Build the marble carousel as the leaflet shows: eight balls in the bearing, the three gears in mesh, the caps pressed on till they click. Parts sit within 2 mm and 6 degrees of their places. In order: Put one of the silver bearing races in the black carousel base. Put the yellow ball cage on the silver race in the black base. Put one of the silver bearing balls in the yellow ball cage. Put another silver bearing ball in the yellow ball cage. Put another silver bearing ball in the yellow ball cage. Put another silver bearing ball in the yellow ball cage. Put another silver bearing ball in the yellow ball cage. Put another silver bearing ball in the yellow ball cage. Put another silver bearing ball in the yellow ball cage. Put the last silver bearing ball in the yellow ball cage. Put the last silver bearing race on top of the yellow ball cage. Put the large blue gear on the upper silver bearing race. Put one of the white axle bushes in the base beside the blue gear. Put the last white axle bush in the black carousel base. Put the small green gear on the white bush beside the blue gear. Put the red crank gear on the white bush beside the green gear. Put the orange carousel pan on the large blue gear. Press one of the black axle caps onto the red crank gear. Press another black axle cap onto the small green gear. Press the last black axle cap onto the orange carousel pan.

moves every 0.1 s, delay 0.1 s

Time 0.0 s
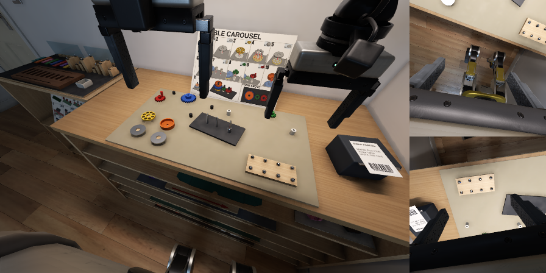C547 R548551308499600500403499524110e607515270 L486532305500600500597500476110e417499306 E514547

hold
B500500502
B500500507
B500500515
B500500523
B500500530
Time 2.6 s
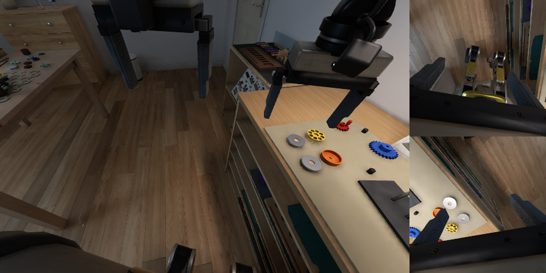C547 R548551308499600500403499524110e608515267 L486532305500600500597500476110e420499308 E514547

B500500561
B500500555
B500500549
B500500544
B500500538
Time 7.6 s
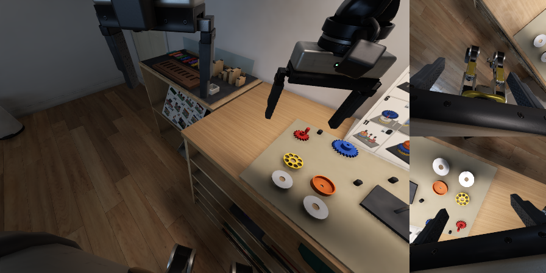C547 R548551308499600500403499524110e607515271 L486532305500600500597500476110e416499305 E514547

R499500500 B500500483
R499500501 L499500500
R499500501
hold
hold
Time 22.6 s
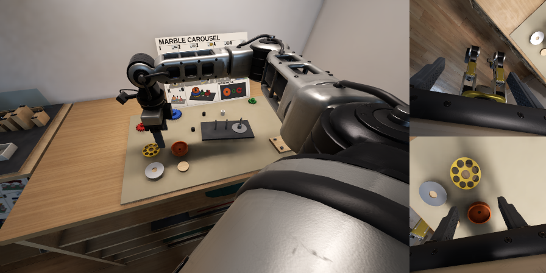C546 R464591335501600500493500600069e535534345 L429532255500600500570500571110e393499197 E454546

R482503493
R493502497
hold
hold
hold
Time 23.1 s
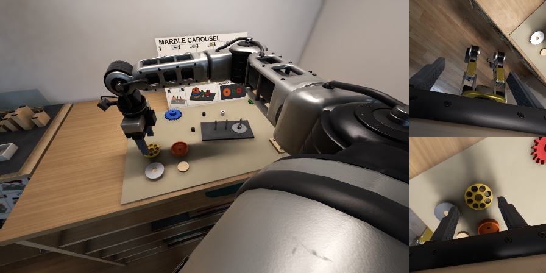C546 R455594332500600500493500600069e526535344 L429533255500600500570500571110e393500197 E454546

hold
R501500501
hold
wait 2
R500504501500495500500
R500509501500490500500
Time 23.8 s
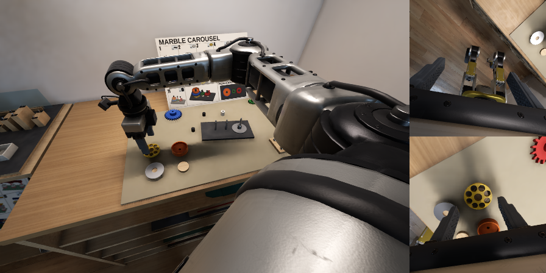C546 R455594332500600500492500600069e527535345 L429533255500600500570500571110e393500197 E454546

R499516501500488500500
R499520500500487500500
R500518500500492500500
R500513500500497500500
R500507500
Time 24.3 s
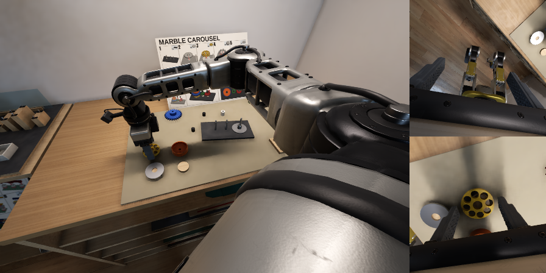C546 R455603333500600500474500596069e526539344 L429533255500600500570500571110e393500197 E454546

hold
hold
R500500500500500500460
R500500500500500500460
R500500500500500500460
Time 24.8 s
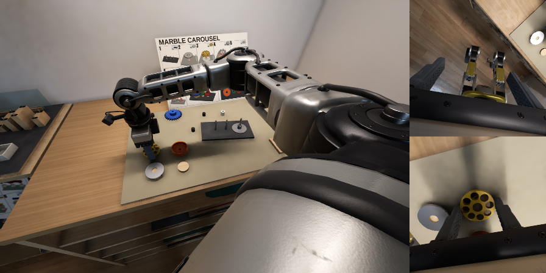C546 R455604333500600500473500596057e526540344 L429533255500600500570500571110e393500197 E454546

R500500500500500500490
R500498500500500500490
R500489500500500500490
R503479501500501500500
R515475505
R528475510500502500500
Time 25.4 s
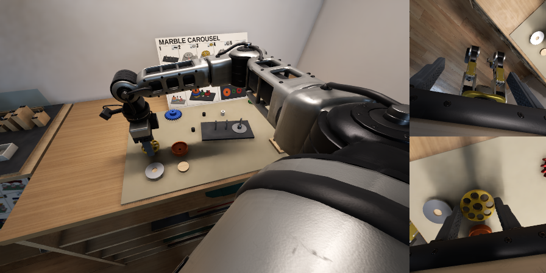C546 R457597333500600500474500597057e527538344 L429533255500600500570500571110e393500197 E454546

R540482514500503500500
R547489517500503499500
R550492518499504499500
R550493518499504500500
R551494518500503500500
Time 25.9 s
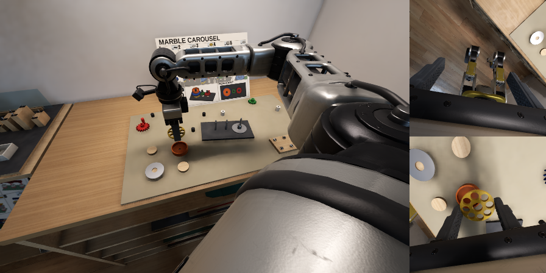C546 R481589342499600500480500598057e550534344 L429533255500600500570500571110e393500197 E454546

R551495517500503499500
R550496517500504499500
R550498518500504499500
R551499518500504499500
R551500518500503500500
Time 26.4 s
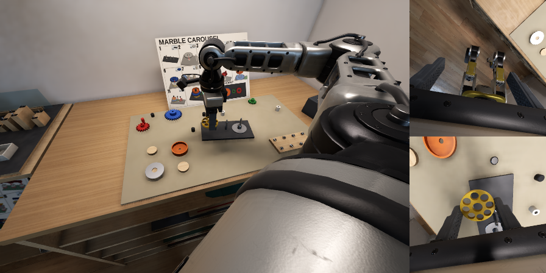C546 R509587351500600500487500599057e577532335 L429533255500600500570500571110e393500197 E454546

R551500518500503500500
R549500518500504499500
R539500514500503499500e519500482
R527500509500502500500e512502488
R514500505e506501494
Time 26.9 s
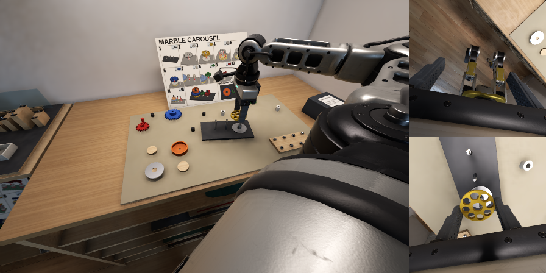C546 R534587360500600500493500600057e593530321 L429533255500600500570500571110e393499197 E454546

Re501500499
hold
hold
hold
hold
R500508500
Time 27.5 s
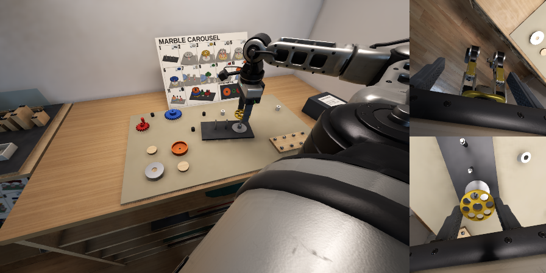C546 R536587361500600500493500600057e595531319 L429533255500600500570500571110e393499197 E454546

R500516500
R500522500
R500523500
R500519500
R501512500
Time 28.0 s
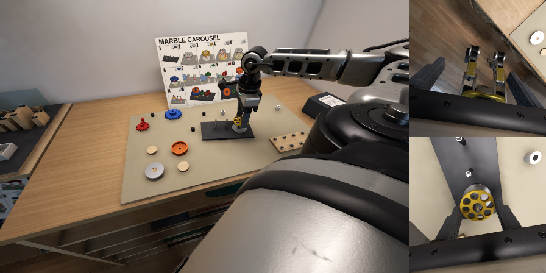C546 R536596361500600500493500600057e594531320 L429533255500600500570500571110e393499197 E454546

R501506500
hold
R500500500
hold
R500500500
R500503500
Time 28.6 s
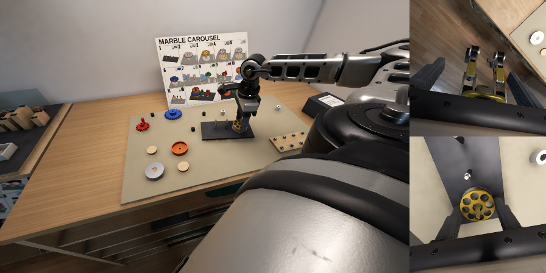C546 R536599361500600500493500600057e594531320 L429533255500600500570500571110e393499197 E454546

R500506500
R500507500
R500507500
hold
R500501500
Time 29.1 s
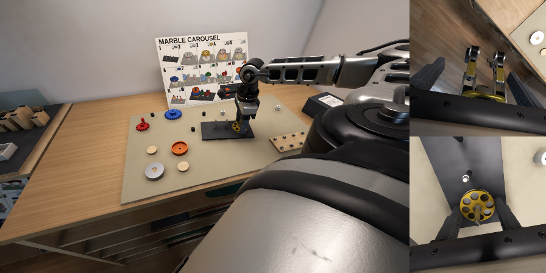C546 R536602361500600500493500600057e594531321 L429533255500600500570500571110e393499197 E454546

hold
hold
R500501500500500500514
R500501500500500500511
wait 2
R500495500
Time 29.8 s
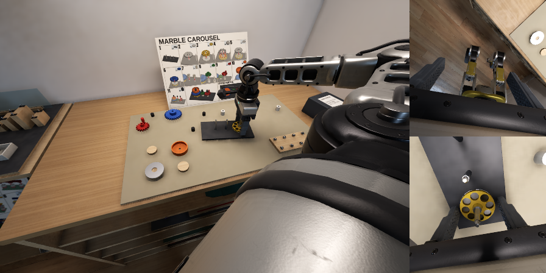C546 R536602361500600500493500600068e594531321 L429533255500600500570500571110e393499197 E454546

R500486500
R501475499
R503465498
R511467494e510501489
R524479488e518502479
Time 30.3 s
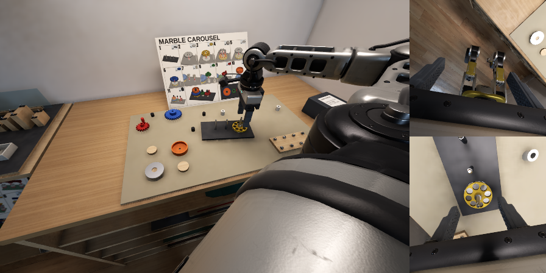C546 R537590360500600501493499600068e595530319 L429533255500600500570500571110e393499197 E454546

R535492482e522501468
R540502479e523499461
R541508478499500500470e521499459
R540513479e517499460
R534514482500500500467e513499464
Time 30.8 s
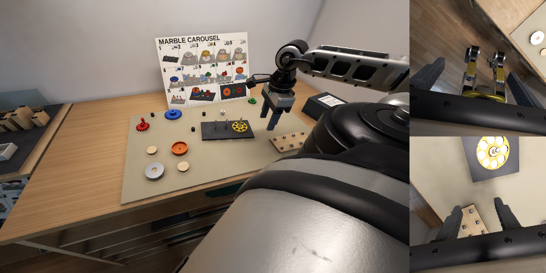C546 R557589350500600500493500600042e607531300 L429533255500600500570500571110e393499197 E454546

R524512487
R513508493
R505504497
hold
hold
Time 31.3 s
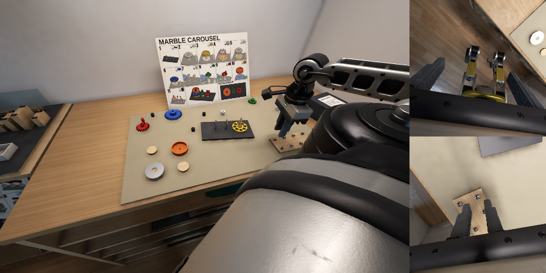C546 R567593345500600500493500600024e611530288 L429533255500600500570500571110e393499197 E454546

R500510501
R500521501
R500523500
R500518500
R500510500
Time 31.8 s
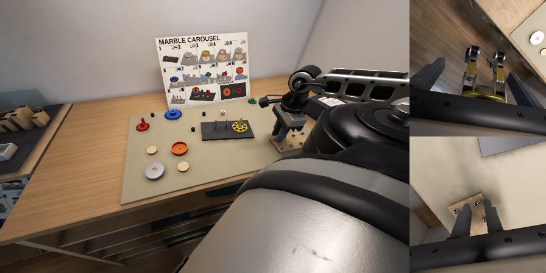C546 R567601345500600500493500600024e610530290 L429533255500600500570500571110e393499197 E454546

hold
hold
R500500500500500499476
hold
hold
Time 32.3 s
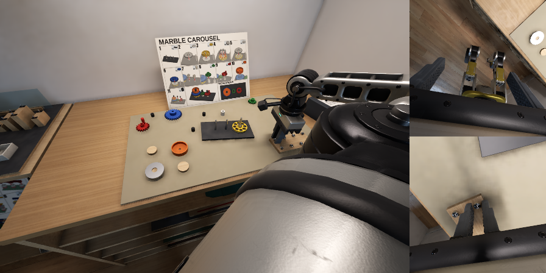C546 R567603345501600500493500600011e610530290 L429533255500600500570500571110e393499197 E454546

hold
R500498500
R500491500e501504497
R498482501
R492474505
R485471510
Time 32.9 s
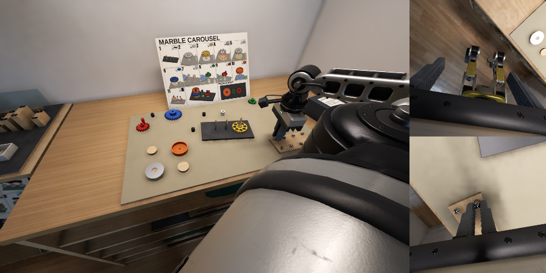C546 R566599345500600500493500600011e610531290 L429533255500600500570500571110e393500197 E454546

R474477517
R465485523
R461490526e481504543
R462493525e478505540
R470495519
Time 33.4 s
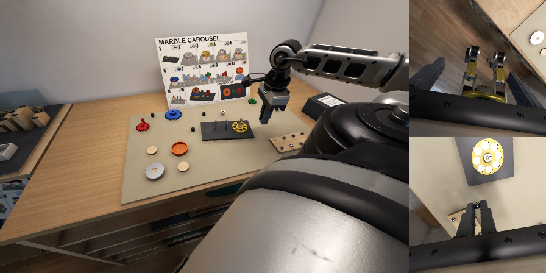C546 R551588355501600500493500600011e604531306 L429533255500600500570500571110e393500197 E454546

R480498513
R490500507
R497500502
hold
hold
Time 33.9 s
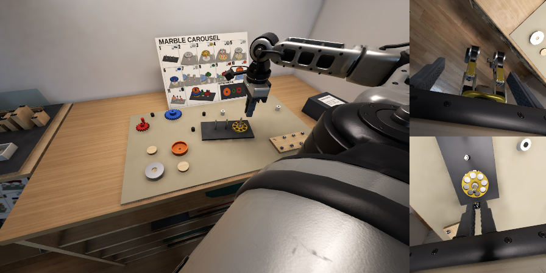C546 R541586361501600500493500600011e597531316 L429533255500600500570500571110e393499197 E454546

R501508500
R501517500
R501524500
R500528500
R500523500500500501500
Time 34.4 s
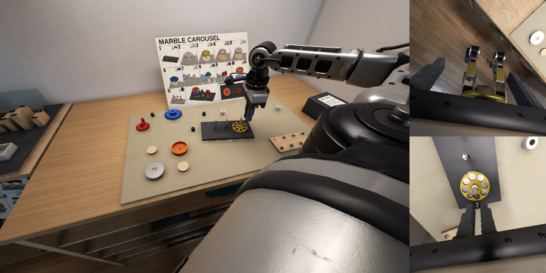C546 R542593361501600500493500600011e597531316 L429533255500600500570500571110e393499197 E454546

R500515500
R500507500
hold
hold
R500500500500500500515
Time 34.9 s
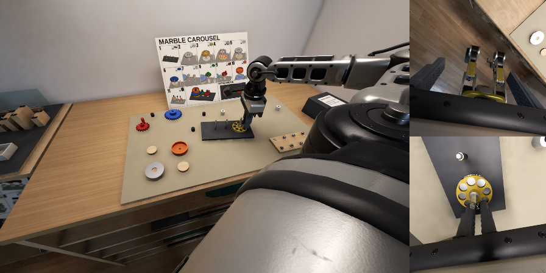C546 R542600361500600500493500600011e597531317 L429533255500600500570500571110e393499197 E454546

R500500500500500500507
hold
hold
R500498500
R500489500
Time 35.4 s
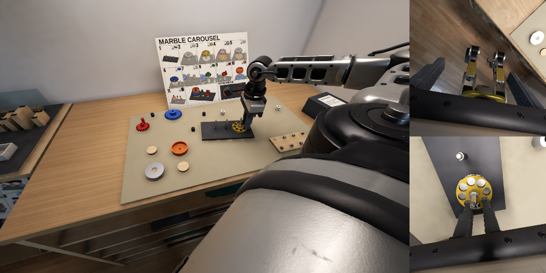C546 R542600361500600500493500600018e597530317 L429533255500600500570500571110e393499197 E454546

R500478499
R501469499
R503467497
R513480487e512502485
R524494477500500500505e519503472
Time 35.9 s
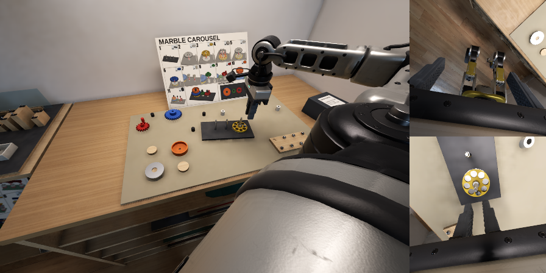C546 R543587360500600500493500600018e598530315 L429533255500600500570500571110e393499197 E454546

R532504470e523501461
R536510465e523499452
R537512463e519498449
R535512465e515499449
R528511472
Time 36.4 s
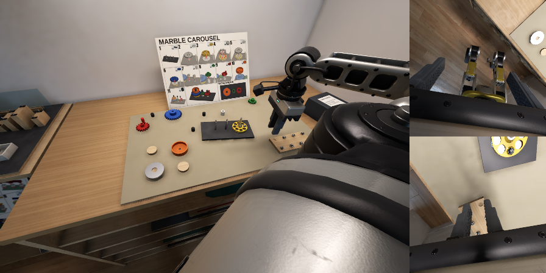C546 R561590342500600501493499600023e610531292 L429533255500600500570500571110e393500197 E454546

R520508481499500500504
R510504490
R503501497500500500497
hold
hold
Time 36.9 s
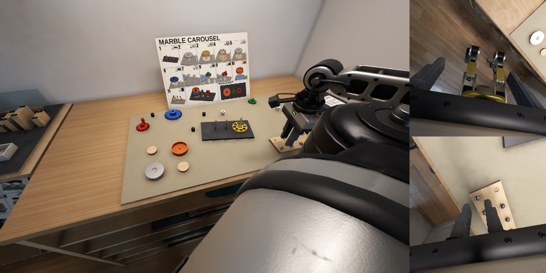C546 R569593335500600500493500600024e612530278 L429533255500600500570500571110e393500197 E454546

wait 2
R499511500
R499521499
R499523500e499504506
R499519500e499506506
R500510500
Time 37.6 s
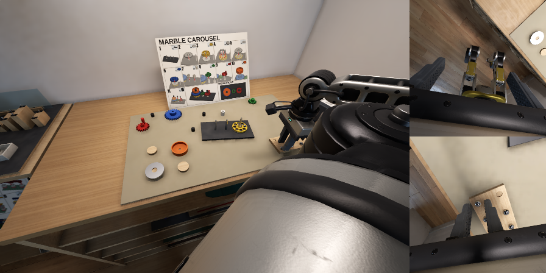C546 R568600335500600500493500600024e612530279 L429533255500600500570500571110e393499197 E454546

hold
hold
R500500500500500499476
hold
hold
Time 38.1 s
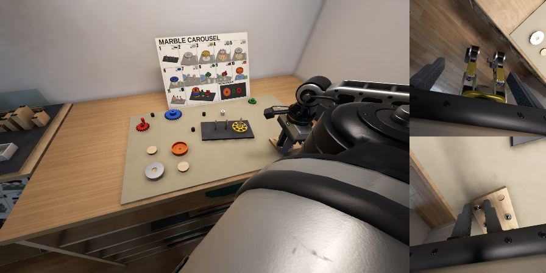C546 R568603335500600500493500600012e612531280 L429533255500600500570500571110e393499197 E454546

hold
R500498500
R500490500
R498481501
R490474507
R480472514
